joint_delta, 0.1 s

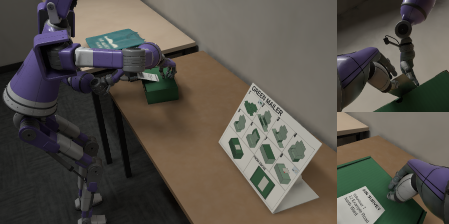R joints 118 34 -111 101 55 -39 71, 552 -14 876, -7 21 -97, 94 34 0, 9, tips 15 35 125, 21 58 126, 4 61 126, -13 60 123. L joints 15 19 -49 116 69 47 -77, 416 10 899, 95 -9 -31, -30 5 -95, 11, tips 15 -34 124, 21 -60 125, 4 -60 125, -13 -61 121. Torso joints 410. Base. Camera 137 -1655 1818, 20 80 -57, 96 -29 -7

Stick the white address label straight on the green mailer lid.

R522519495513540507452501t500501500i500500500m500502501r499505502 L499495506512510488483501t500501501i500500500r500500500 B500500500
